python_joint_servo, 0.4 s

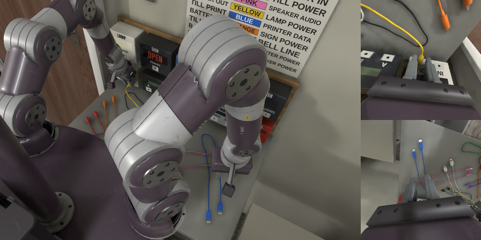R joints 31 -7 38 131 28 14 -83, 269 -282 210, 13 6 -99, -42 91 0, 24. L joints 10 50 25 84 -97 -4 89, 551 258 66, 36 0 -93, -1 100 -1, 22. Torso joints 780. Base. Camera -130 -312 896, 57 26 -78, 48 -88 6
right.servo_j([0.539, -0.116, 0.662, 2.292, 0.497, 0.251, -1.457])
right.gripper.move(0.024)
left.servo_j([0.169, 0.872, 0.432, 1.464, -1.702, -0.064, 1.551])
left.gripper.move(0.022)
torso.move(0.780)
base.move(0.000, 0.000, 0.000)

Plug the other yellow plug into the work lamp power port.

right.servo_j([0.541, -0.117, 0.662, 2.293, 0.498, 0.251, -1.459])
left.servo_j([0.156, 0.506, 0.812, 1.465, -1.594, -0.055, 1.462])
